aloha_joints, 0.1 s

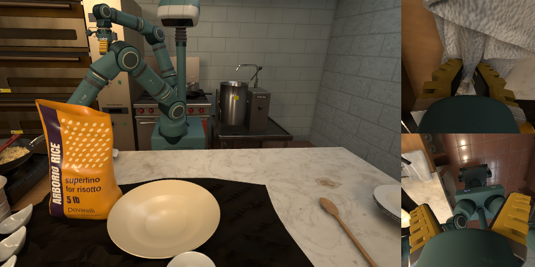R joints -44 19 6 77 -15 99 49, 390 48 448, 0 0 -100, 0 -100 0, 87. L joints 34 27 -4 103 -23 40 -111, 442 491 23, 0 0 -100, -100 0 0, 10. Torso joints 128. Camera 5 1302 490, -8 -93 -36, -100 8 2
[0.596, 0.470, -0.062, 1.801, -0.398, 0.698, -1.930, 0.11, -0.759, 0.333, 0.104, 1.342, -0.262, 1.734, 0.855, 1.00, 0.128]

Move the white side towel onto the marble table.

[0.591, 0.416, -0.056, 1.822, -0.393, 0.732, -1.936, 0.10, -0.759, 0.330, 0.105, 1.345, -0.262, 1.734, 0.855, 1.00, 0.128]
